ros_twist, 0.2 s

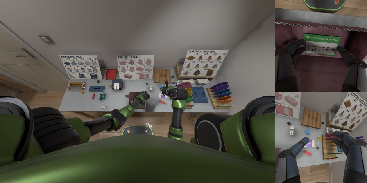R 473 -263 335, 71 -33 -62, 3 -87 50, 66, tips 0 -42 145, 12 41 146, -12 41 147. L 415 2 30, 0 -2 -100, 1 100 -2, 86, tips 0 52 145, 12 -51 146, -12 -51 147. Base. Head 0 64. Camera 94 -1 1012, 43 0 -90, 0 -100 0

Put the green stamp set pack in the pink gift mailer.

right_twist: {linear: {x: 0.000, y: 0.000, z: 0.000}, angular: {x: 0.00, y: 0.00, z: 0.00}}
right_gripper: {position: 0.066}
right_thumb: {thumb_x: 0.000, thumb_y: 0.000, thumb_z: 0.000}
right_index: {index_x: 0.000, index_y: 0.000, index_z: 0.000}
right_middle: {middle_x: 0.000, middle_y: 0.000, middle_z: 0.000}
left_twist: {linear: {x: -0.003, y: 0.002, z: -0.022}, angular: {x: 0.00, y: 0.00, z: 0.00}}
left_gripper: {position: 0.072}
left_thumb: {thumb_x: 0.000, thumb_y: 0.000, thumb_z: 0.000}
left_index: {index_x: 0.000, index_y: 0.000, index_z: 0.000}
left_middle: {middle_x: 0.000, middle_y: 0.000, middle_z: 0.000}
cmd_vel: {linear: {x: 0.000, y: 0.000}, angular: {z: 0.00}}
head: {pan: 0.00, tilt: 0.00}
